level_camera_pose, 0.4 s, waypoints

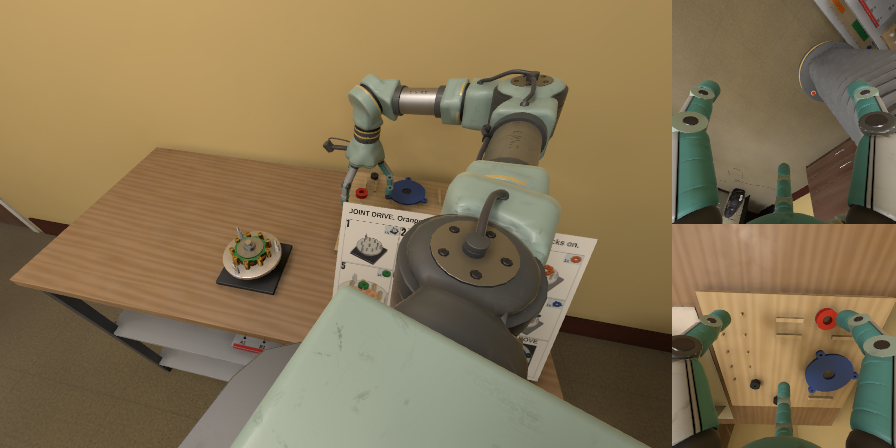R 70 507 589, -1 100 0, 64 1 77, 125, tips 0 -71 147, 61 35 147, -61 35 147. L -427 243 -158, 0 100 0, 53 0 85, 142, tips 0 82 147, 71 -41 147, -71 -41 147. Base. Head -58 48. Camera 627, 0 74 67, 100 0 0
R518627397499600500564501577125t500500500i500500500m500500500 L393561211500600500553500585142t500500500i500500500m500500500 B500500500 E500500

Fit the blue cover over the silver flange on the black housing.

R551631415504600499566498575125
